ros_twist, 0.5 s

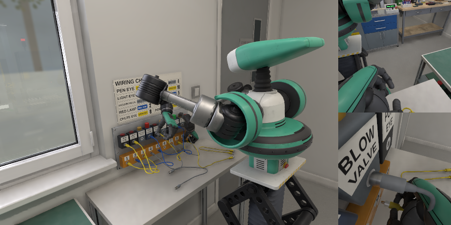R 576 -113 82, 42 22 -88, -6 -96 -27, 2, tips 17 34 106, 18 57 108, 7 45 63, -10 43 56, -22 42 51. L 373 251 279, 7 53 -84, 100 1 9, 13, tips 18 -27 106, 17 -67 107, 7 -43 74, -10 -40 66, -21 -39 59. Base. Camera -371 810 666, 74 -61 -27, -65 -76 -5

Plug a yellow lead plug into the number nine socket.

right_twist: {linear: {x: 0.013, y: 0.000, z: 0.000}, angular: {x: 0.00, y: 0.01, z: -0.01}}
right_gripper: {position: 0.000}
right_thumb: {thumb_x: 0.000, thumb_y: 0.000, thumb_z: 0.000}
right_index: {index_x: 0.000, index_y: 0.000, index_z: 0.000}
right_middle: {middle_x: 0.000, middle_y: 0.001, middle_z: -0.002}
right_ring: {ring_x: 0.000, ring_y: 0.000, ring_z: 0.000}
right_little: {little_x: 0.000, little_y: 0.000, little_z: 0.000}
left_twist: {linear: {x: 0.000, y: 0.000, z: 0.000}, angular: {x: 0.00, y: 0.00, z: 0.00}}
left_gripper: {position: 0.013}
left_thumb: {thumb_x: 0.000, thumb_y: 0.000, thumb_z: 0.000}
left_index: {index_x: 0.000, index_y: 0.000, index_z: 0.000}
left_middle: {middle_x: 0.000, middle_y: 0.000, middle_z: 0.000}
left_ring: {ring_x: 0.000, ring_y: 0.000, ring_z: 0.000}
left_little: {little_x: 0.000, little_y: 0.000, little_z: 0.000}
cmd_vel: {linear: {x: 0.000, y: 0.000}, angular: {z: 0.000}}
